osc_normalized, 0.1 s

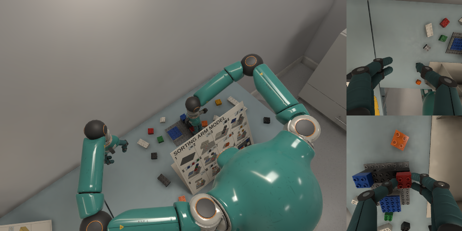R 436 -33 863, 0 0 -100, -100 6 0, 25, tips 0 -21 144, 12 21 146, -12 21 146. L 464 365 1063, 0 0 -100, -1 -100 0, 49, tips 0 34 145, 12 -32 146, -12 -32 146. Base. Camera 4 304 1932, 46 -24 -86, -59 -80 -9

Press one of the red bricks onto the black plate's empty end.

[-0.001, -0.003, -0.006, 0.000, 0.000, 0.000, 0.84, 0.000, 0.000, 0.000, 0.000, 0.000, 0.000, 0.000, 0.000, 0.000, 0.000, 0.000, 0.000, 0.000, 0.000, 0.000, 0.21, 0.000, 0.000, 0.000, 0.000, 0.000, 0.000, 0.000, 0.000, 0.000, 0.000, 0.000, 0.000]
